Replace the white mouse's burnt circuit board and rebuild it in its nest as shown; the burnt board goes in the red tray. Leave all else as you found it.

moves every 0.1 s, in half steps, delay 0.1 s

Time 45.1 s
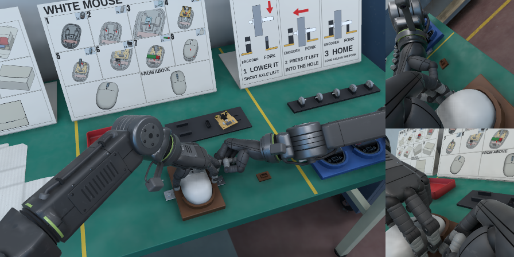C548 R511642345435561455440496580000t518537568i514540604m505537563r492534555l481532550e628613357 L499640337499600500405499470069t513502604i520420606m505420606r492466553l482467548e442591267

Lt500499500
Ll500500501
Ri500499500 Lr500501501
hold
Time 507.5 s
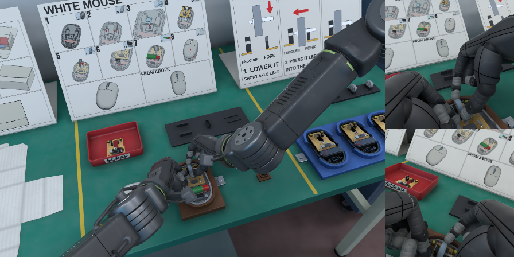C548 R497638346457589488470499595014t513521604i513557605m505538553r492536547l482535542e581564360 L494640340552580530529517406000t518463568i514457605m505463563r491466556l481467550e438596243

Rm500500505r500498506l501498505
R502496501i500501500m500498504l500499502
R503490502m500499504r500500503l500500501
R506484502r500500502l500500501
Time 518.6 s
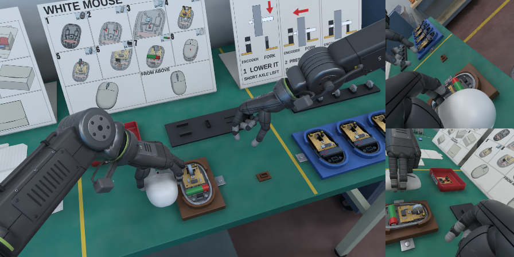C548 R527625355480590462412501547015t513520604i513559605m505537562r492533556l483532550e623553358 L482632332500600500404500471058t513496605i520425605m505425605r492465548l482466543e438582257

L554498513
L554500513
L553500512
L546502510
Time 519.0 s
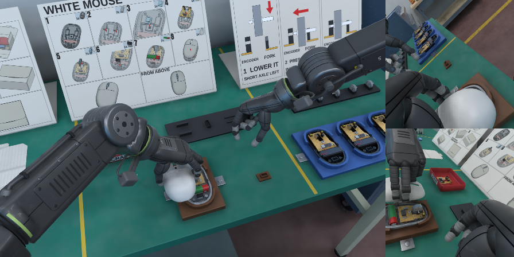C548 R527625355480590462412501547015t513520604i513559605m505537562r492533556l483532550e623553358 L491632335500600500404500471058t513496605i520425605m505425605r492465548l482466543e440582262

L538502509
L533504506
L528504505
L519502504
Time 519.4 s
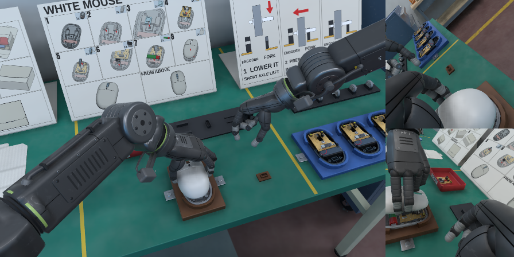C548 R527625355480590462412501547015t513520604i513559605m505537562r492533556l483532550e623553358 L498632337500600500404500471058t513496605i520425605m505425605r492465548l482466543e441582266

L512500501
Le501496506
hold
hold
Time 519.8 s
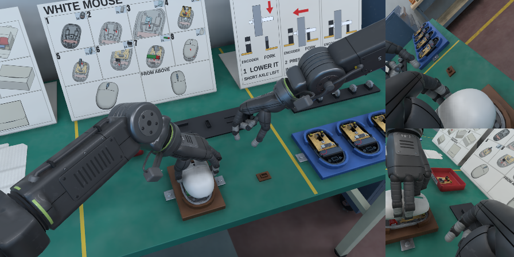C548 R527625355480590462412501547015t513520604i513559605m505537562r492533556l483532550e623553358 L500633337500600500404500471058t513496605i520425605m505425605r492465548l482466543e442582268

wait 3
L500500500
L498500499
hold
hold
L501498498
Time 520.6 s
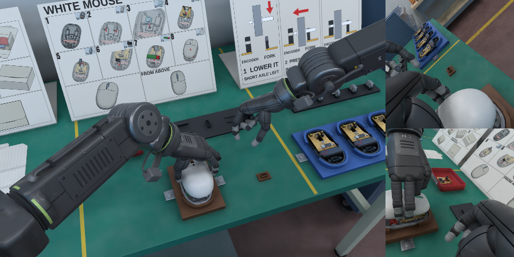C548 R527625355480590462412501547015t513520604i513559605m505537562r492533556l483532550e623553358 L499633337500600500404500471058t513496605i520425605m505425605r492465548l482466543e442582268

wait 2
L501500498
L498506499
L498510499
L498514499
L498512499
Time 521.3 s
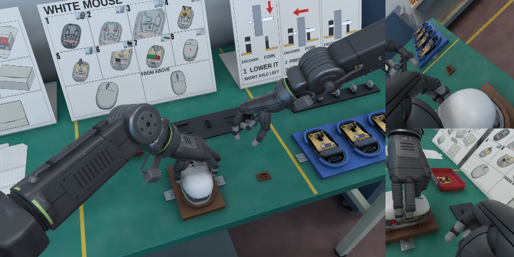C548 R527625355480590462412501547015t513520604i513559605m505537562r492533556l483532550e623553358 L499634337500600500404500471058t513496605i520425605m505425605r492465548l482466543e442582268

L498510499
L500508500
L501510498
L501510498
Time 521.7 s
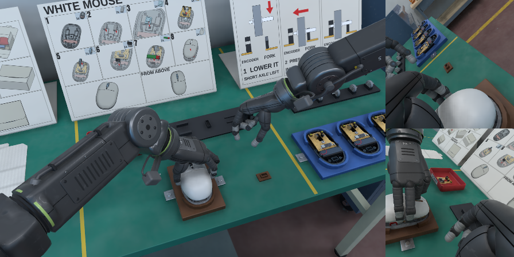C548 R527625355480590462412501547015t513520604i513559605m505537562r492533556l483532550e623553358 L499636338500600500404500471058t513496605i520425605m505425605r492465548l482466543e442583268

L501510498
L501508498
hold
L501502498
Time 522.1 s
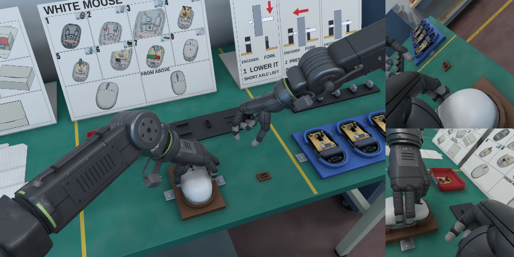C548 R527625355480590462412501547015t513520604i513559605m505537562r492533556l483532550e623553358 L499638338500600500404500471058t513496605i520425605m505425605r492465548l482466543e442584268

hold
L501502498
L501502498
L501504498
hold
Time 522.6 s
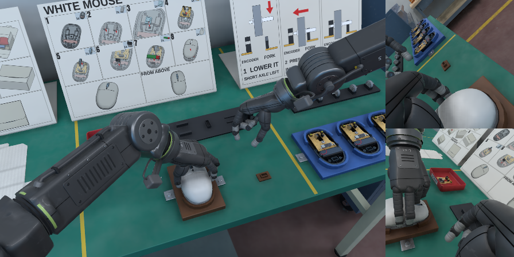C548 R527625355480590462412501547015t513520604i513559605m505537562r492533556l483532550e623553358 L499638338500600500404500471058t513496605i520425605m505425605r492465548l482466543e442585268

L501502498
L501502498
L501502498
hold
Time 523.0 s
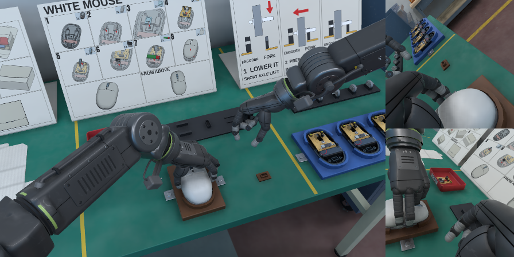C548 R527625355480590462412501547015t513520604i513559605m505537562r492533556l483532550e623553358 L499639338500600500404500471058t513496605i520425605m505425605r492465548l482466543e442585268

hold
L501500498t499485499i500508500m500507499r500499500l500499500
Lt500475497i500513500m500511498
Lt501472496i499515500m500513498
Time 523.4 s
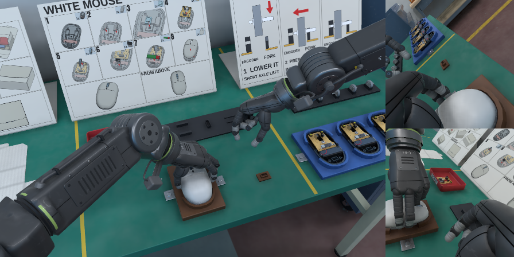C548 R527625355480590462412501547015t513520604i513559605m505537562r492533556l483532550e623553358 L499639338500600500404500471058t512496605i520425605m505425605r492465548l481465543e442585268

L500500500t502471496i499515499m499514498r500499499
L498502499
hold
L501504498
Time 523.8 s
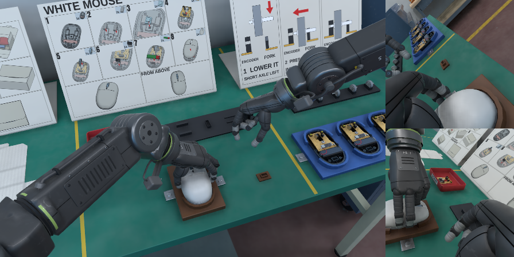C548 R527625355480590462412501547015t513520604i513559605m505537562r492533556l483532550e623553358 L499639338500600500404500471057t512495605i520426605m505425605r492464547l481465543e442585268

L501506498
hold
L501506498
L499508497
hold
L499510497
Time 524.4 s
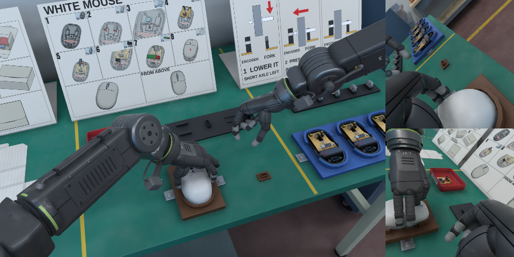C548 R527625355480590462412501547015t513520604i513559605m505537562r492533556l483532550e623553358 L499639338500600500404500471057t512495605i520426605m505425605r492464547l481465543e442585268

hold
L499512497
hold
L499514497t504471495
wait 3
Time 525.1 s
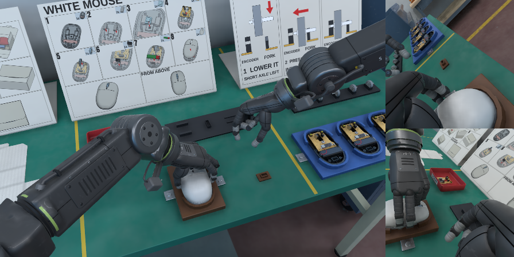C548 R527625355480590462412500547015t513520604i513559605m505537562r492533556l483532550e623553358 L499640338500600500404500471057t512496604i520426605m505426605r492464547l481465543e442585268

hold
hold
Lt504467494i498518499m500515498
Lt504465494m500516498
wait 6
L498514499
hold
hold
hold
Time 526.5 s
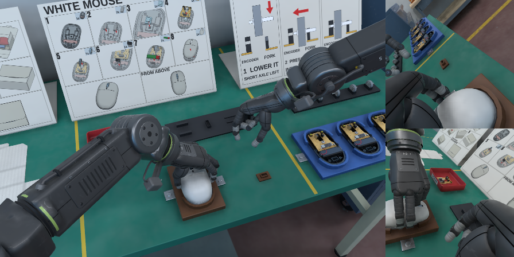C548 R527625355480590462412500547015t513520604i513559605m505537562r492533556l483532550e623553358 L499640338500600500404500471057t512495604i520426605m505426605r492464547l481465543e442586268

hold
L501514498
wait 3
L499516497
hold
L499518497
hold
L499520497t503465494i499518499
hold
L499522497
hold
hold
L499524497
Le501502503
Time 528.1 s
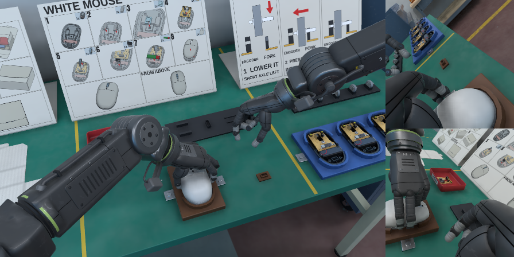C548 R527625355480590462412500547015t513520604i513559605m505537562r492533556l483532550e623553359 L499640338500600501404500471057t512496604i520426605m505426605r492464547l481465543e442586268

L499526497
hold
hold
hold
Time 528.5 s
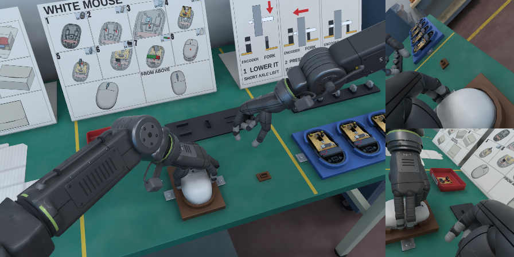C548 R527625355480590462412500547015t513520604i513559605m505537562r492533556l483532550e624554358 L499640338500600501404500470057t512496604i520426605m505426605r492464547l481465543e442585268

hold
hold
hold
L499528497
hold
L499530497
L499532497
hold
L499534497
hold
hold
L497534498
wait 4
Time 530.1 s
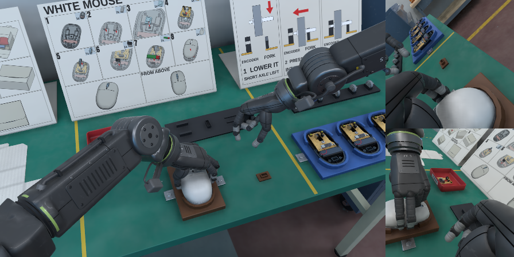C548 R527625354480590462412500547015t513520604i513559605m505537562r492533556l483532550e624554358 L499640338500600501404501470057t512496604i520426605m505426604r492464547l481465543e442585269

hold
L498528499
L498524499
L498518499
L498514499
L499510497
L499506497
L499506497
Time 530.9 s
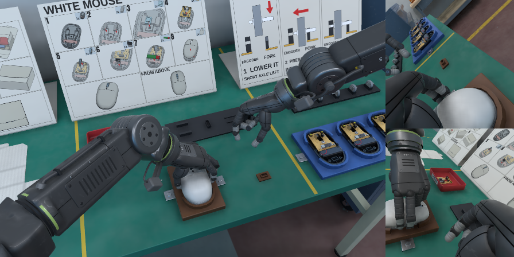C548 R527625355480590462412501547015t513520604i513559605m505537562r492533556l483532550e624554358 L499640338500600500404500471057t512496604i520426605m506426605r492464547l481465543e442585269

hold
hold
L501500498
hold
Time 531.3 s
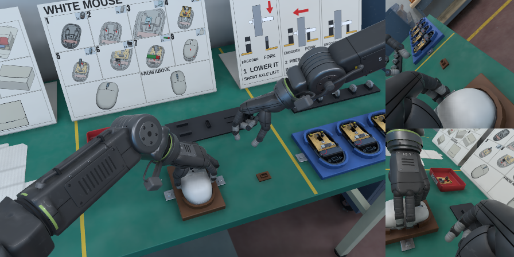C548 R527625355480590462412501547015t513520604i513559605m505537562r492533556l483532550e624554358 L499640338500600500404500471057t512496604i520426605m506426605r492464547l481465543e442585268

L501500498
hold
L501498498
hold
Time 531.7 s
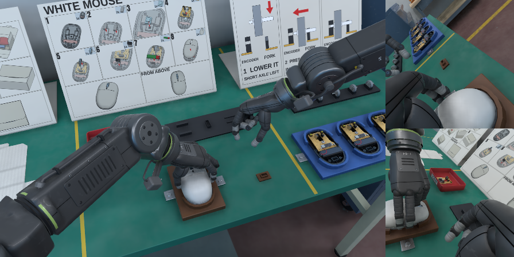C548 R527625355480590462412501547015t513520604i513559605m505537562r492533556l483532550e624554358 L499640338500600500404500471057t512495604i520426605m505425605r492464547l481465543e442585268

hold
L501500498
hold
Lt501482499i499509500m500509499
Lt500499500i500500501m500501500
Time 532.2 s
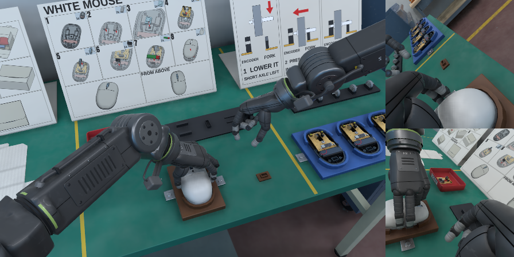C548 R527625355480590462412501547015t513520604i513559605m505537562r492533556l483532550e624554358 L499639338500600500404500471057t512495604i520426605m505425605r492464547l481465543e442585268

Lt500501500i500499500m500499500
Lt500501500i500498500m500498500
Lt500501500i500498500m500498500
Lt500502500i500497500m500497500
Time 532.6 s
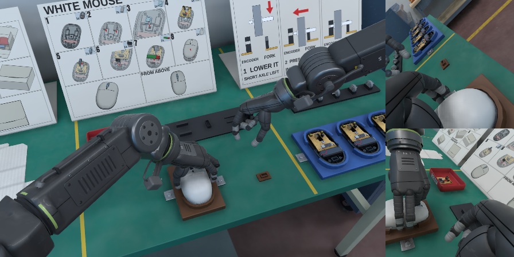C548 R527625355480590462412501547015t513520604i513559605m505537562r492533556l483532550e624554358 L499639338500600500404500471062t512498604i520423606m506423605r492464547l481465543e442585268

Lt500506500i500496500m500495500r500501503l501502502
Lt500504500i500498500m500497500l500501502
Lt500501500m500499500r500502506l500502504
Ll500500503
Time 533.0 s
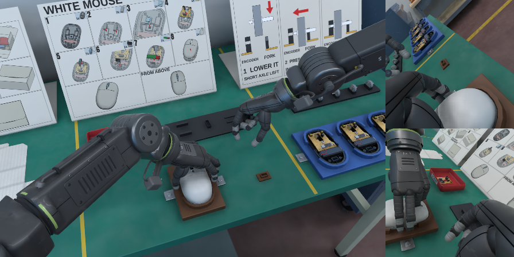C548 R527625355480590462412501547015t513520604i513559605m505537562r492533556l483532550e624554358 L499640338500600500404500471071t512503604i520420606m506419605r492465550l482466545e442585268

Lr500500503
Lr500500503l501500503
L501494498
L500482500
L499474497
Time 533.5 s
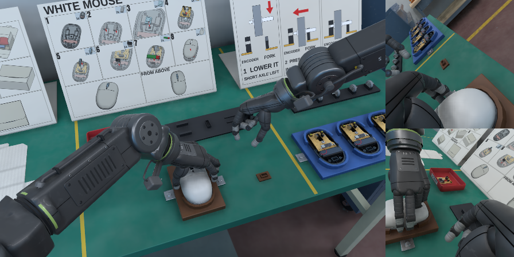C548 R527625355480590462412501547015t513520604i513559605m505537562r492533556l483532550e624554358 L499639338500600500404500471069t512502604i520420606m506419605r492466555l482467549e442585268

L499472494499500502500
L500474493
L501476491
L502480494
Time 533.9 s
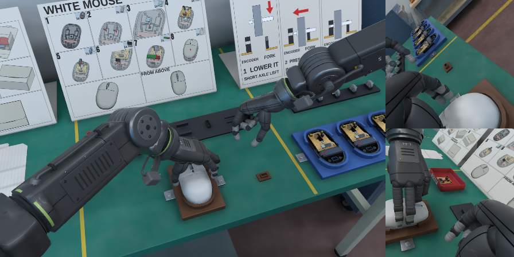C548 R527625355480590462412501547015t513520604i513559605m505537562r492533556l483532550e624554358 L498635337500600499404499471069t512502604i520420606m506419605r492466555l482467550e442583268

hold
hold
hold
hold
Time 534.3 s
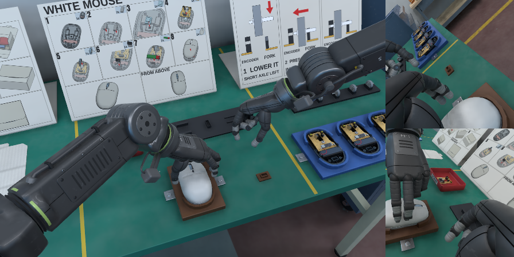C548 R527625355480590462412501547015t513520604i513559605m505537562r492533556l483532550e624554358 L499633337500600499404499471069t512502604i520420606m506419605r492466555l482467550e441582267

L502498497t500494500i500504500m500505500
L502496497
Lt500495500m500505500
L501496498t500495500i500503500m500505500
Lt500495500i500503500m500505500
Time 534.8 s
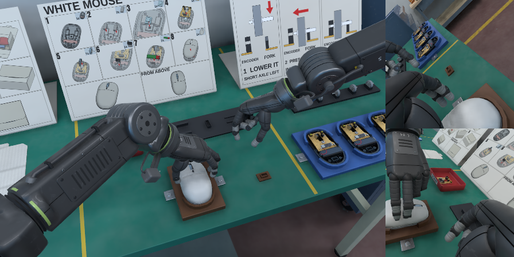C548 R527625355480590462412501547015t513520604i513559605m505537562r492533556l483532550e624554358 L499632337499600499404499471060t512496604i520423606m506424605r492466555l482467550e441582267

Lt500495500i500504500m500505500
L501498498t500495500i500504500m500505500
Lt500495500i500504500m500505500
Lt500496500i500504500m500505500
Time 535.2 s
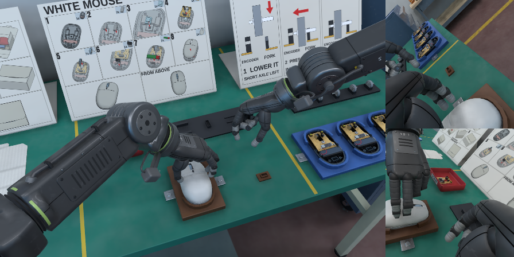C548 R527625355480590462412501547015t513520604i513559605m505537562r492533556l483532550e624554358 L499632337500600499404499471049t512491604i520428606m506431605r492466555l482467550e441582267

Lt500496500i500504500m500505500
Lt500496500i500504500m500505500
Lt500496500i500505500m500505500
Lt500496500i500505500m500505500
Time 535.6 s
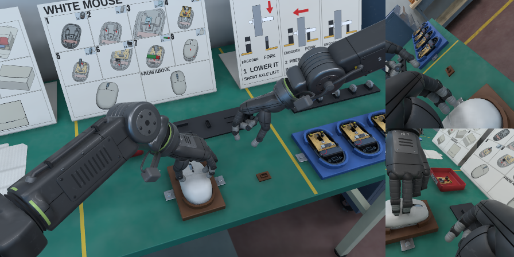C548 R527625355480590462412501547015t513520604i513559605m505537562r492533556l483532550e624554358 L499632337499600499404499471038t512486604i520433606m505437605r492466555l482467550e441582267

Lt500496500i500506500m500505500
Lt500496500i500506500m500505500
Lt500496500i500506500m500505500
Lt500496500i500506500m500505500
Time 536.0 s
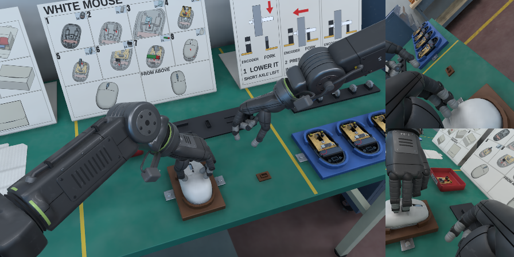C548 R527625355480590462412501547015t513520604i513559605m505537562r492533556l483532550e624554358 L499632337499600499404499471027t512481604i520440606m505443605r492466555l482467550e441582267

Lt500496500i500506500m500505500
Lt500496500i500507500m500505500
L501502498t500496500i500507500m500505500
L501508498t500496500i500507500m500505500
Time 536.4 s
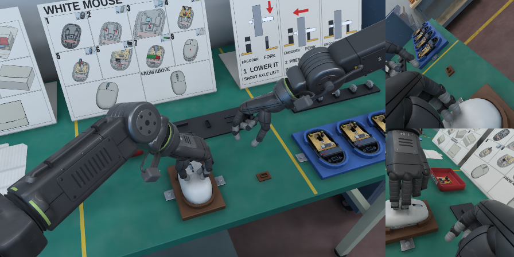C548 R527625355480590462412501547015t513520604i513559605m505537562r492533556l483532550e624554358 L499632337500600499404499471015t513476605i520447606m505449605r492466555l482467550e441582267

L501514498t500495500i500507499m500505500
L501516498t500495500i500507499m500505500
L499520497t500495500m500504500
Lt500493500
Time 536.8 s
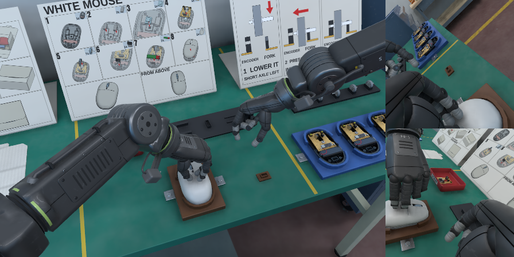C548 R527625355480590462412500547015t513520604i513559605m505537562r492533556l483532550e624554358 L499633337500600500404500471005t513473605i521455606m506455605r492466555l482467550e441582268

L497522498
L498524499t500491499
Lt501487496i498505498m499504498
Lt503475490i496511496m499510495r500500498l500500498
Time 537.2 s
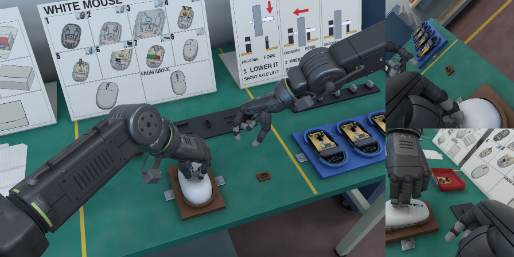C548 R527625355480590462412500547015t513520604i513559605m505537562r492533556l483532550e624554358 L499633336499600500404499471001t512471606i521457606m506458605r492466555l482467550e442582268

Lt505465481i495516492m498514491
L500522500r500500497l500500498
Lt504470485i498509495m498508495l500500498
Lt505468482i497511494m498510494r500500498
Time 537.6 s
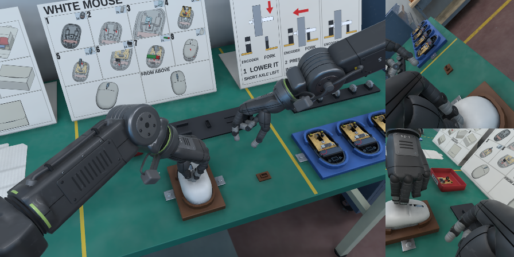C548 R526625354480591462412501547015t513520604i513559605m505537562r492533556l483532550e623554358 L498633336499600500405499470000t512467604i518462604m505463603r492466553l482467548e441582268

L507522500r500500498l500500498
Lr500500498
Lt504469483m499509494r500500498l500499498
Lt504470484i497510495m499508494r500500498
Lt504469483r500499498l500499498
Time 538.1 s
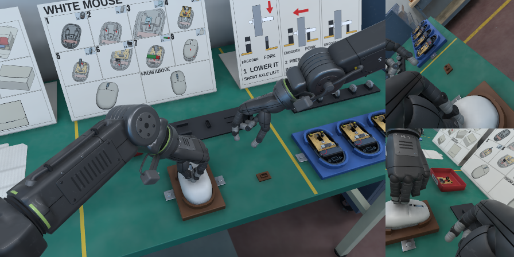C548 R526625354480591462412501547015t513520604i513559605m505537562r492533556l483532550e624554358 L498633336498600500404498470000t512466604i519462604m505464603r492466550l482466545e441582267

Li496511494m499509494
Lr500499499l500499499
Lr499499499
Lt504471485i497509495m499507495
Lt504472486i497508496r500499499
Lt504470485i497509495
Lt505469483i498512494m499508494
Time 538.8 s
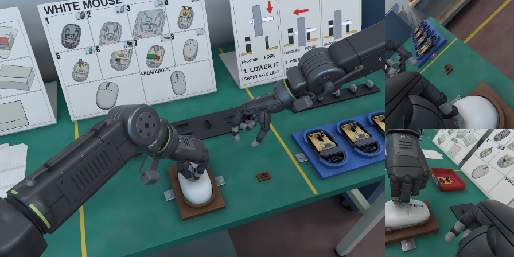C548 R527625354480591462412501547015t513520604i513559605m505537562r492533556l483532550e624554358 L498633336498600500404498470000t512466604i517462604m505464603r491465547l482465543e441582267

Lt505470484i499512494m499508495
Li498510494m499507495
Lt504471485i497510495
Lt505469483i497511494m499508494
hold
Lt504472486i497508496m499506496
Lt504471485i497508495m499507495
Li497509495
Lt504470484i497511494m499508495
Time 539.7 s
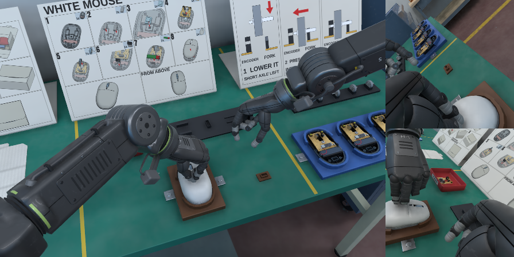C548 R527625354480591462412501547015t513520604i513559605m505537562r492533556l483532550e624554358 L498633336498600500404498470000t512466604i518462604m505464602r492464547l482465543e441582267

Lt505468482m499509494
L509524501
L508526503
hold
L508528503
hold
L508530503
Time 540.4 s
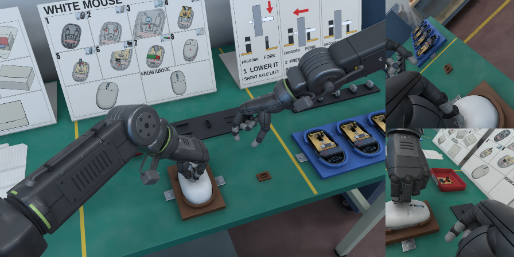C548 R526625354480591462412500547015t513520604i513559605m505537562r492533556l483532550e624554358 L498633336498600500405498470000t512466604i519463604m504464602r492464547l482465543e441582268

hold
L508532503
hold
L507534505
hold
hold
R502502504500500500500
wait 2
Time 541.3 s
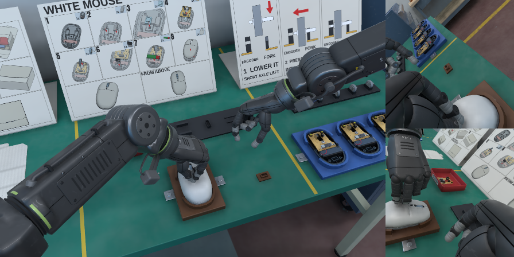C548 R527625354480591463412500547015t513520604i513559605m505537562r492533556l483532550e624554358 L498633336498600500405498470000t513466604i519462604m504464602r492464547l482465543e442583268

hold
L506536502
hold
L504534501
L503534499
hold
L502534497
L502534497498502499500
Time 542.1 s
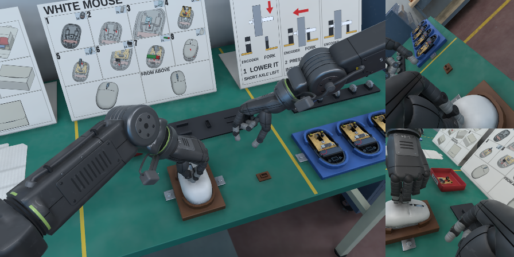C548 R527625354480591463412500547015t513520604i513559605m505537562r492533556l483532550e624554358 L498633336498600500405498470000t512465604i519462604m504464602r492464547l482465543e441583267

hold
L502534497t505470483
L501534496
hold
R499500502 L500532493
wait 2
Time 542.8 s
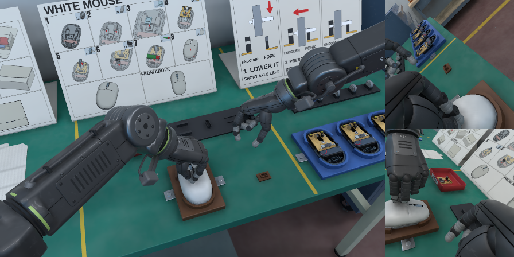C548 R527625355480591462412500547015t513520604i513559605m505537562r492533556l483532550e624554358 L497633336498600500404498471000t512464604i519462604m504464602r492464547l482465543e441583267

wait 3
L502526494
L502520497
L502514497
L502508497
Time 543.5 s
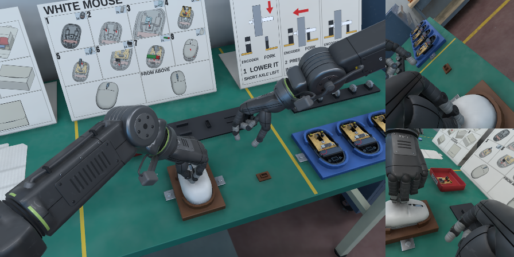C548 R527625355480591462412500547015t513520604i513559605m505537562r492533556l483532550e623554358 L497633336498600500404498471000t512464603i519462604m504464602r492464547l482465543e441583266

L502502497
L503496499
L505488503
L505482511
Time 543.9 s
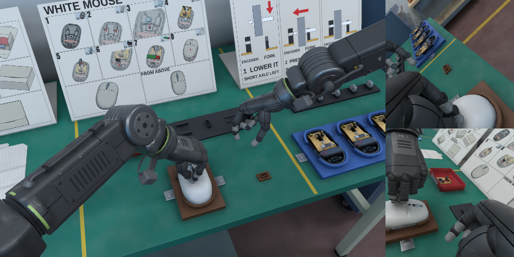C548 R527625355480591462412501547015t513520604i513559605m505537562r492533556l483532550e624554358 L497633336499600499404498471000t512463604i519462604m504463602r492464547l482465543e441583266

L501486520491500496500
L497494529480500494500
L495502535472498491500
L496504538472498491500
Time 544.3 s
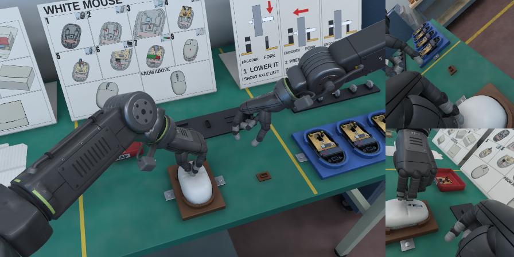C548 R527625355480591462412500547015t513520604i513559605m505537562r492533556l483532550e624553358 L497631339501600492404499471000t512463604i519462604m504463602r492464547l482465543e443582270

L497506532477500491500
L499506523483500493500
L499508516486500495500e519502532
L498508513488500496500
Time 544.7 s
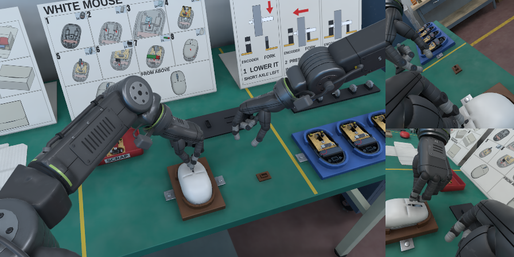C548 R527625355480591462412501547015t513520604i513559605m505537562r492533556l483532550e624553358 L497632345507597479404500471000t512463604i519462604m504463602r492464547l482465543e447584279

L499506509
L499502504
L500502500
hold
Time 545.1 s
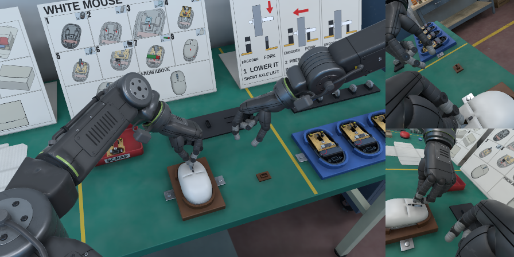C548 R527625355480591462412500547015t513520604i513559605m505537562r492533556l483532550e624554358 L496633346508596474404500471000t512463604i519462604m504463602r492464547l482465543e449584282

hold
Lt505472485m499509494
Lt503480490i498505497m500504497r500500501l500500501
L498498496t501497498i500496500m500493501r500501503l500501502
Lt500509500i501489501m501488502r500501505l501502506
L497498498t500511501i501490501m501487503r500501504l500501504
L499502497
